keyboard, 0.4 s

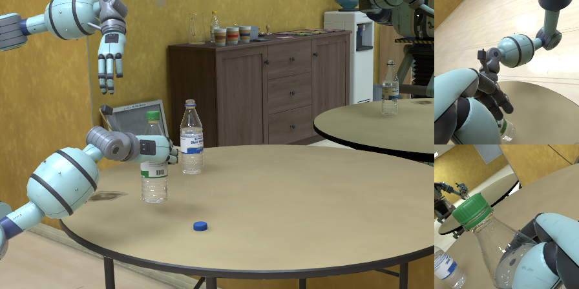R -164 403 1694, -9 41 91, 100 2 9, 34, tips 14 20 123, 20 69 124, 4 70 124, -12 78 121. L -280 260 1810, 0 100 0, -6 0 100, 50, tips 15 -15 125, 24 -79 125, 6 -79 125, -10 -40 66. Camera 1294, -1 22 97, 100 3 0

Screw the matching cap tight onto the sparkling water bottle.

R> d62 f1 s67 e9 x15
